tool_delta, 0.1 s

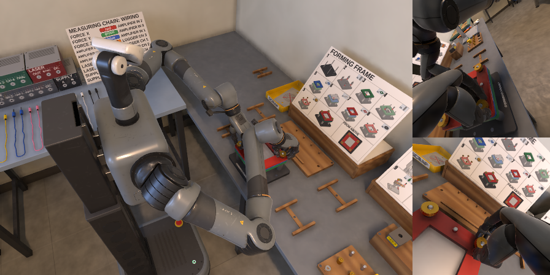R 277 899 730, 0 100 0, 91 0 42, 19, tips 17 29 123, 25 62 124, 6 66 125, -14 59 121. L 110 898 783, 1 100 1, -66 0 75, 17, tips 20 -32 123, 25 -64 124, 6 -66 124, -14 -61 121. Base. Camera 1014, -2 74 67, 100 3 0

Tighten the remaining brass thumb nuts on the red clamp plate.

R499501499500500500485t505514496i499494498m500494498r500500500 L499499499500501501485t497484495i499510497m500506498r500500500 B500500500
